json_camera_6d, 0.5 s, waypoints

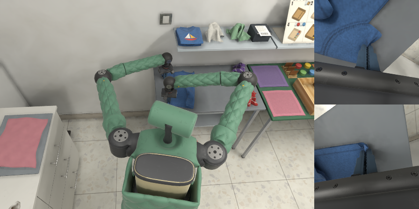R 90 -25 1759, 2 61 79, -99 -10 10, 3. L 64 -224 1910, -4 61 79, -92 28 -26, 3. Base. Camera 2120, 3 -61 -79
{"right": {"position": [0.090, -0.025, 1.759], "rotation": [-0.139, 0.787, -0.600, -0.990, -0.099, 0.100], "gripper": 0.003}, "left": {"position": [0.064, -0.224, 1.910], "rotation": [0.381, 0.743, -0.551, -0.924, 0.282, -0.258], "gripper": 0.003}, "base": [0.000, 0.000, 0.000]}

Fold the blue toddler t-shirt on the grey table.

{"right": {"position": [0.094, -0.025, 1.757], "rotation": [-0.137, 0.786, -0.603, -0.990, -0.099, 0.097], "gripper": 0.005}, "left": {"position": [0.066, -0.225, 1.907], "rotation": [0.365, 0.749, -0.554, -0.931, 0.279, -0.235], "gripper": 0.000}, "base": [0.000, 0.000, 0.000]}
